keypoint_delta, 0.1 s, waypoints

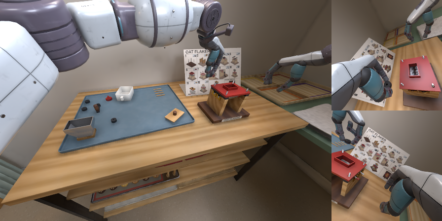R 530 237 501, -6 99 10, -22 -11 97, 45, tips 22 25 153, 29 90 155, 6 91 154. L 231 204 569, -1 100 0, -72 -1 -70, 11, tips 22 -36 153, 24 -79 154, 8 -56 79. Camera 403, 0 62 78, 100 0 0

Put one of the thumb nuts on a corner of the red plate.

R500500500499499504501500495t500499500 L524500493508499508495499491t501492498i501507498m500500500
